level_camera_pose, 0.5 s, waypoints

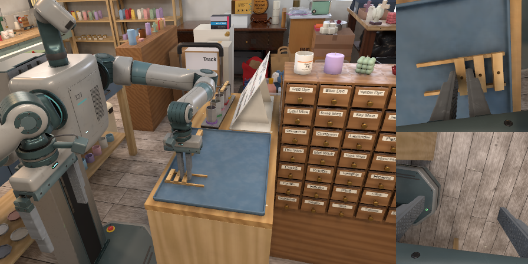R -318 477 465, 0 100 0, -18 0 -98, 128. L -83 688 870, 0 100 0, -97 0 24, 15. Camera 715, -3 50 86, 100 6 0
R421619366500600500482500402128 L479672468500600500403500524015

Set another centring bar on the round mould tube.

R421619366500600500483500402128 L480667471500600500403500525000
